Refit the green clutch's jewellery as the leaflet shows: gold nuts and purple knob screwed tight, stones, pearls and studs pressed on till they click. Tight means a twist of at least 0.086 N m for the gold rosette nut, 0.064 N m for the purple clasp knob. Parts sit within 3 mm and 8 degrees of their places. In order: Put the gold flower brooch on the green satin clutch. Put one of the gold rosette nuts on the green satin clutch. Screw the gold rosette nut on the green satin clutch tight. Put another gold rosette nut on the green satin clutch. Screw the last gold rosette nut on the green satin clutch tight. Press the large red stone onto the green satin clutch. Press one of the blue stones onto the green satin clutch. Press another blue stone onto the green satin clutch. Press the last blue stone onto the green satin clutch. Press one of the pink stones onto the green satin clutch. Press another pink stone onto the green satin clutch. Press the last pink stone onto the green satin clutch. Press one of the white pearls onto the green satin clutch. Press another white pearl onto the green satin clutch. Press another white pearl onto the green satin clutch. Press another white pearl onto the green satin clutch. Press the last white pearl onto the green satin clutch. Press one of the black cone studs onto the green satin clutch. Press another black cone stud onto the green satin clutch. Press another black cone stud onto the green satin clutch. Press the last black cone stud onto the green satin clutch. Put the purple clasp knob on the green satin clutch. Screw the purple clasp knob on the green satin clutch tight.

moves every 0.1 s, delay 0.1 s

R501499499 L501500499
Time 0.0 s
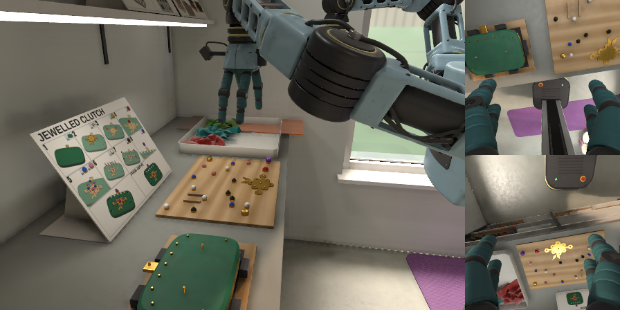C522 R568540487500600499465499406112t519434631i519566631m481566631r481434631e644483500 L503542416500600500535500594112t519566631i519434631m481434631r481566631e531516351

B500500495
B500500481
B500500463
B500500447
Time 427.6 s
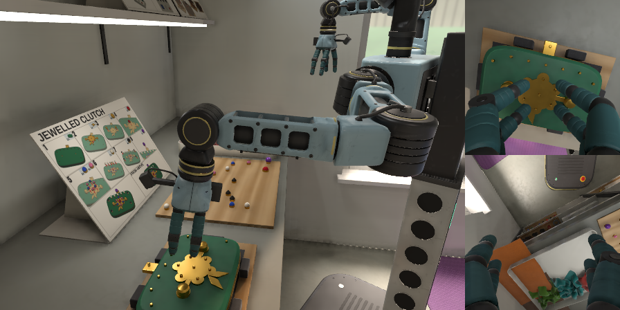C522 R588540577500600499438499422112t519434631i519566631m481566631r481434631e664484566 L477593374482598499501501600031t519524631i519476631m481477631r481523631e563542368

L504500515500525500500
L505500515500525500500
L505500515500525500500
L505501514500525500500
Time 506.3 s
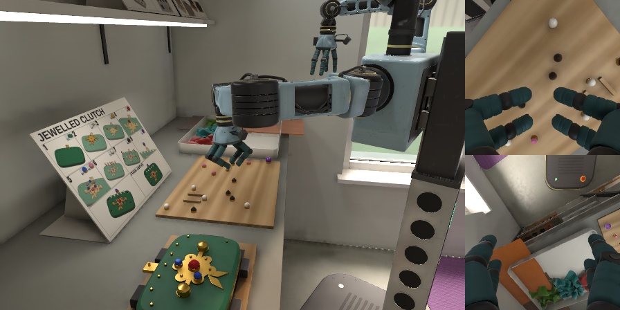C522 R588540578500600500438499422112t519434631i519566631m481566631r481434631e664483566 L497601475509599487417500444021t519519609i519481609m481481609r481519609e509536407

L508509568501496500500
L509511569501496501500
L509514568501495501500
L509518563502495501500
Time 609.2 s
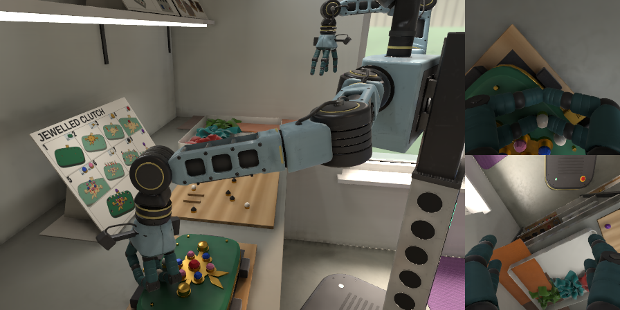C522 R589540578500600499438499422112t519434631i519566631m481566631r481434631e664483566 L462610364489599491440501580000t519506608i519495608m481488608r481512608e542542374

L501495500r500495497
L501494499t500498499i500503498m500505497r500495497
L500494499t500498499r500495497
L501494500m500505497
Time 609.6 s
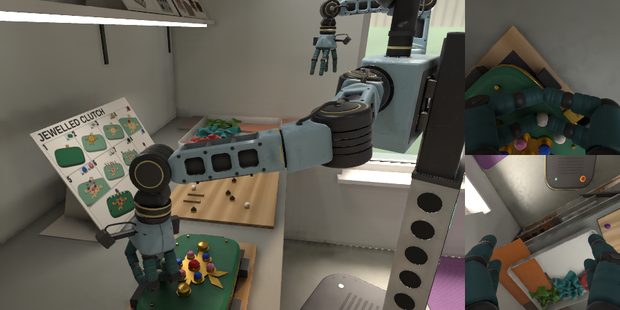C522 R588540577500600499438499422112t519434631i519566631m481566631r481434631e664483566 L461609363489599491440501580000t519506608i519494608m481487609r481513609e543542373

Lt500498499r500495497
Li500502498
L501498500
Li500503498
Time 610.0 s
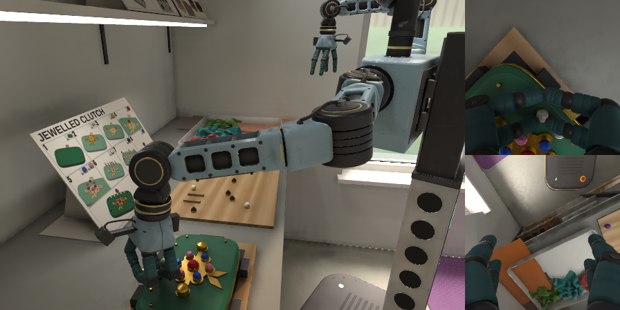C522 R588540577500600499438499422112t519434631i519566631m481566631r481434631e664483566 L461608364489599491440501580000t519506608i519494608m481489608r481511608e543541373

hold
L501497500t500499499i500502499m500502499r500498499
L501494500t500505500i500496500m500498500r500502500
L502489501t500511501i500489501m500493501r500507501
L503484504t500512501i500487501m500491501r500509501
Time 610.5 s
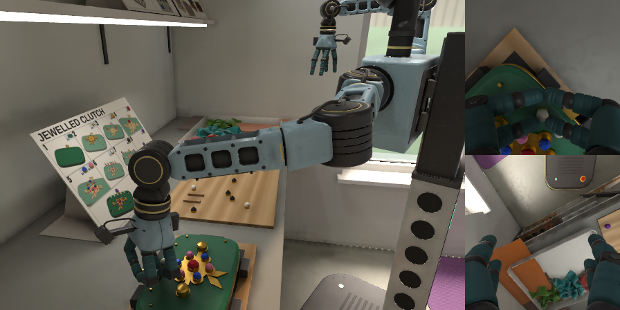C522 R588540577500600499438499422112t519434631i519566631m481566631r481434631e664483566 L461607363489599491440501580000t519509608i519492608m481489608r481511608e543541373

L508482511500498500500
L513482520500495500500e513502495
L521485531500491500500
L527489542500486500500
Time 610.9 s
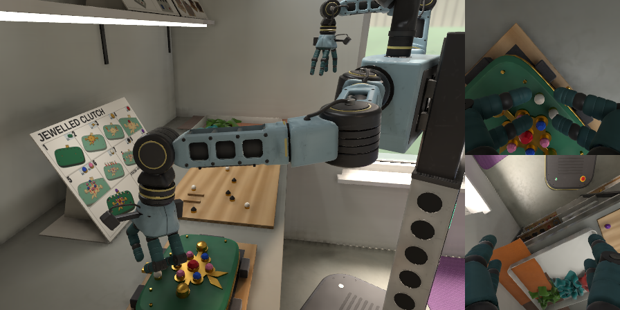C522 R588540577500600499438499422112t519434631i519566631m481566631r481434631e664483566 L464602367489599490438501578022t519519609i519481609m481481609r481519609e545541372

L532494551500483500500
L535497556501481499500e516501495
L537499558501480499500e513502496
L538501557501480499500e509504498
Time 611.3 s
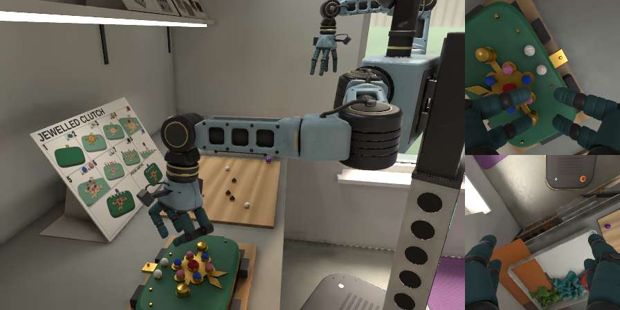C522 R588540577500600499438499422112t519434631i519566631m481566631r481434631e664484566 L473600383490599488425501566023t519519609i519480609m481481609r481520609e552541370

L537503557501480499500
L536504557501480499500
L535506557501480499500
L536508557501480499500e489501503
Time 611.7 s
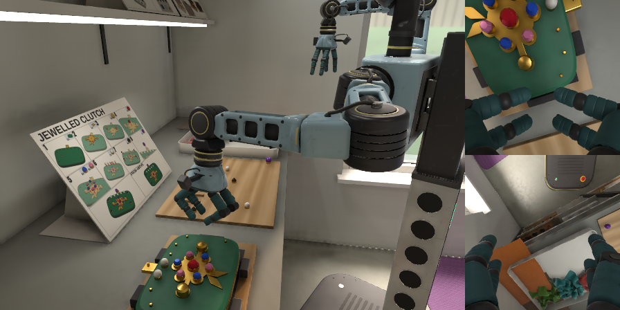C522 R588540577500600499438499422112t519434631i519566631m481566631r481434631e664483566 L485601402493599486412500547023t519519609i519480609m481481609r481520609e554542370

L536510557501480499500e484502505
L537513557501480499500e479502507
L538514557501480499500e474500509
L538516557501480499500e468499513
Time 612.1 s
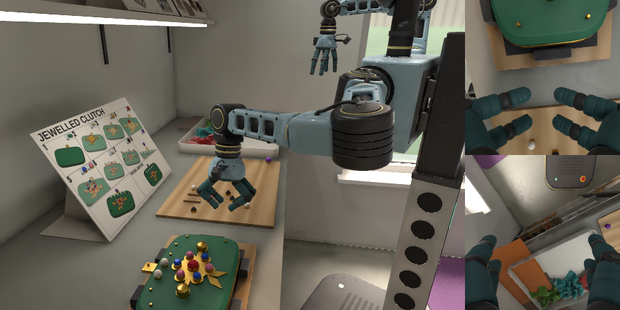C522 R588540577500600499438499422112t519434631i519566631m481566631r481434631e664483566 L496605420496599485404500527023t519519609i519480609m481481609r481520609e550542371

L535518553501481499500e465499515
L530520546501483500500
L523522535501487500500
L515521523501491500500
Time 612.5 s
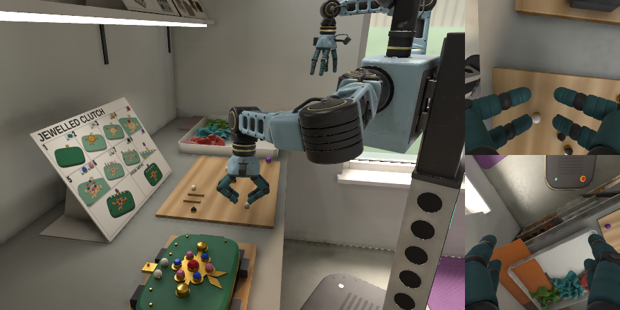C522 R588540578500600499438499422112t519434631i519566631m481566631r481434631e664484566 L506611436499599485400500507023t519519609i519480609m481481609r481520609e539541375

L509516512
L505510505
hold
hold
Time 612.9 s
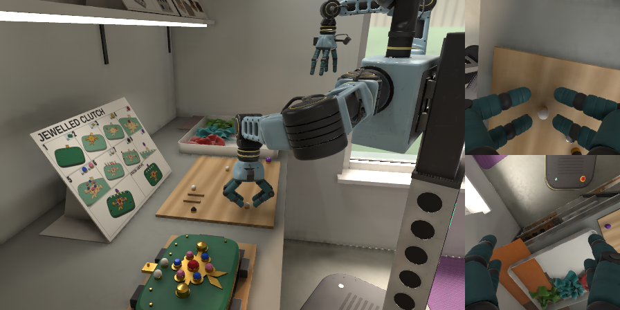C522 R588540578500600499438499422112t519434631i519566631m481566631r481434631e664484566 L509616441500599485400500501023t519519609i519480609m481481609r481520609e533541379

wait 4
L500500499
hold
hold
hold
L501501500
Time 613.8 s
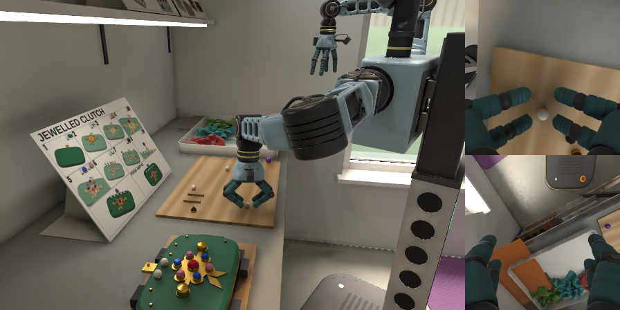C522 R588540578500600499438499422112t519434631i519566631m481566631r481434631e664484566 L509616441500599486400500501023t519519609i519480609m481481609r481520609e533541379

L501503501
L500507502
L500509502
L500509501
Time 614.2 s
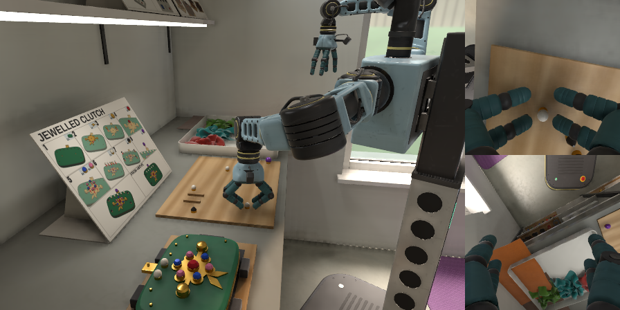C522 R588540578500600499438499422112t519434631i519566631m481566631r481434631e664484566 L509617441500599485400500501023t519519609i519480609m481481609r481520609e533541379

L500507501
hold
L501502500
hold
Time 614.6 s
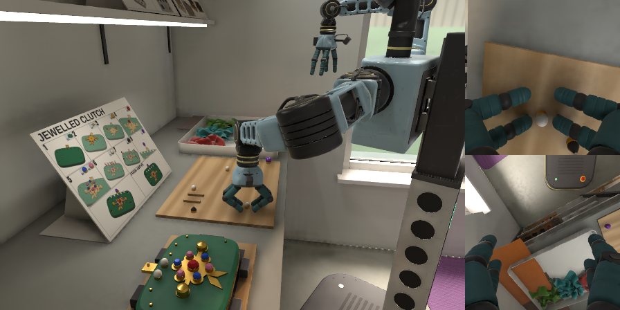C522 R588540578500600499438499422112t519434631i519566631m481566631r481434631e664484566 L509620441500599485400500501023t519519609i519480609m481481609r481520609e531541380

hold
hold
Lt500495500i500505500m500505500r500495500
hold
L501500500t500495500i500505500m500505500r500495500
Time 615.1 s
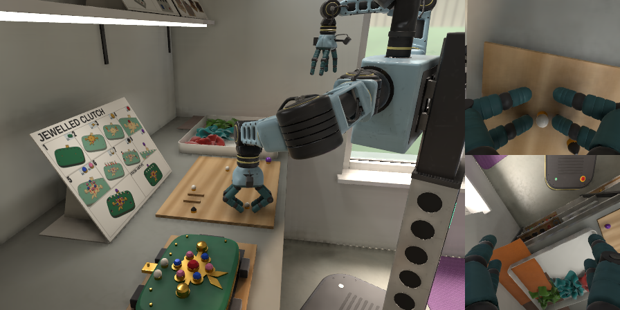C522 R588540578500600499438499422112t519434631i519566631m481566631r481434631e664484566 L509620441500599486400500501018t519517609i519482609m481483609r481518609e531541380

Lt500495500i500505500m500505500r500495500
Lt500495500i500505500m500505500r500495500
Lt500495500i500505500m500500501r500500501
Lt500495500i500505500m500499500r500501500
